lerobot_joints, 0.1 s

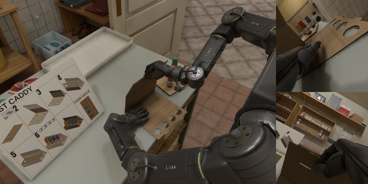R joints 75 44 -116 126 -27 -78 125, 506 -86 224, 66 27 -70, 74 -7 67, 0, tips 14 33 103, 18 43 106, 5 42 103, -11 40 102, -23 41 92. L joints 35 13 -52 52 89 -57 -83, 487 3 -25, -3 -21 -98, -2 98 -21, 23, tips 46 -87 62, 22 -117 85, 4 -129 86, -17 -127 75, -34 -103 72. Torso joints 836. Base. Camera 128 490 838, 41 -56 -72, -80 -60 1
{"right_j1.pos": 74.9, "right_j2.pos": 44.0, "right_j3.pos": -116.1, "right_j4.pos": 125.5, "right_j5.pos": -27.5, "right_j6.pos": -77.6, "right_j7.pos": 124.6, "right_grip.pos": 0, "right_thumb_x.pos": 13.9, "right_thumb_y.pos": 32.8, "right_thumb_z.pos": 103.0, "right_index_x.pos": 18.2, "right_index_y.pos": 42.6, "right_index_z.pos": 105.5, "right_middle_x.pos": 4.5, "right_middle_y.pos": 41.9, "right_middle_z.pos": 103.2, "right_ring_x.pos": -10.5, "right_ring_y.pos": 40.1, "right_ring_z.pos": 102.2, "right_little_x.pos": -23.2, "right_little_y.pos": 40.9, "right_little_z.pos": 92.0, "left_j1.pos": 35.5, "left_j2.pos": 12.5, "left_j3.pos": -51.6, "left_j4.pos": 52.4, "left_j5.pos": 89.2, "left_j6.pos": -56.8, "left_j7.pos": -82.8, "left_grip.pos": 29, "left_thumb_x.pos": 46.3, "left_thumb_y.pos": -87.2, "left_thumb_z.pos": 62.4, "left_index_x.pos": 22.1, "left_index_y.pos": -117.5, "left_index_z.pos": 84.9, "left_middle_x.pos": 3.7, "left_middle_y.pos": -128.6, "left_middle_z.pos": 85.6, "left_ring_x.pos": -17.1, "left_ring_y.pos": -126.8, "left_ring_z.pos": 75.1, "left_little_x.pos": -33.7, "left_little_y.pos": -103.2, "left_little_z.pos": 71.5, "t1.pos": 835.6, "forward.pos": 0.0, "left.pos": 0.0, "turn_left.pos": 0.0}

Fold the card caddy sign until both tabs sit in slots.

{"right_j1.pos": 74.2, "right_j2.pos": 43.7, "right_j3.pos": -116.2, "right_j4.pos": 124.2, "right_j5.pos": -27.9, "right_j6.pos": -77.2, "right_j7.pos": 125.4, "right_grip.pos": 0, "right_thumb_x.pos": 17.5, "right_thumb_y.pos": 64.4, "right_thumb_z.pos": 84.2, "right_index_x.pos": 14.9, "right_index_y.pos": 21.4, "right_index_z.pos": 94.4, "right_middle_x.pos": 3.9, "right_middle_y.pos": 35.5, "right_middle_z.pos": 99.8, "right_ring_x.pos": -9.8, "right_ring_y.pos": 35.5, "right_ring_z.pos": 99.4, "right_little_x.pos": -22.6, "right_little_y.pos": 38.2, "right_little_z.pos": 91.0, "left_j1.pos": 35.8, "left_j2.pos": 12.3, "left_j3.pos": -52.0, "left_j4.pos": 51.9, "left_j5.pos": 88.7, "left_j6.pos": -56.8, "left_j7.pos": -82.6, "left_grip.pos": 25, "left_thumb_x.pos": 46.4, "left_thumb_y.pos": -87.2, "left_thumb_z.pos": 62.4, "left_index_x.pos": 23.1, "left_index_y.pos": -112.9, "left_index_z.pos": 89.1, "left_middle_x.pos": 4.0, "left_middle_y.pos": -127.0, "left_middle_z.pos": 87.3, "left_ring_x.pos": -17.2, "left_ring_y.pos": -126.8, "left_ring_z.pos": 74.2, "left_little_x.pos": -33.1, "left_little_y.pos": -103.7, "left_little_z.pos": 71.0, "t1.pos": 834.8, "forward.pos": 0.0, "left.pos": 0.1, "turn_left.pos": 0.0}
